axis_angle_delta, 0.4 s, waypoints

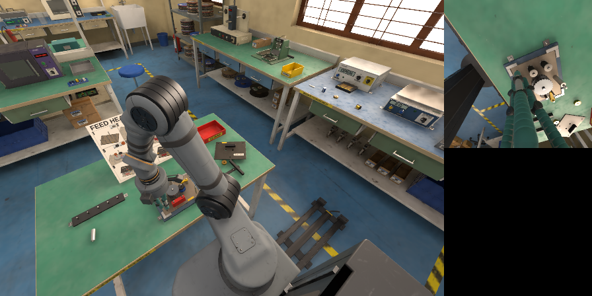R 418 115 72, 0 0 -100, 94 35 0, 13. Base. Camera 5 122 762, 56 -40 -72, -58 -81 0

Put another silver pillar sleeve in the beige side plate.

position: 0.0 0.0 -1.1; rotation: 0.38 -0.61 -0.70 0.1; gripper: 0.7
base: 0.0 0.0 0.0
